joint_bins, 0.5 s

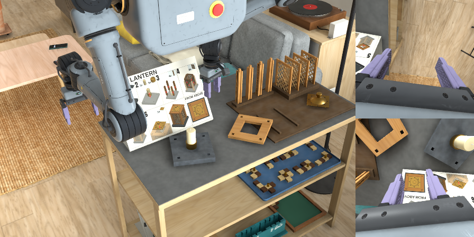R joints 32 57 -81 112 -59 -42 115, 257 -262 1030, 0 0 -100, -27 96 0, 47. L joints -27 -2 6 126 4 -100 -10, 274 280 1109, 0 0 -100, 0 100 0, 94. Torso joints 761. Base. Camera -991 533 1966, 72 -36 -59, -48 -87 -5

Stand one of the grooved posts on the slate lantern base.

133 157 143 110 134 165 110 119 128 128 128 128 128 128 128 255 128 128 128 128
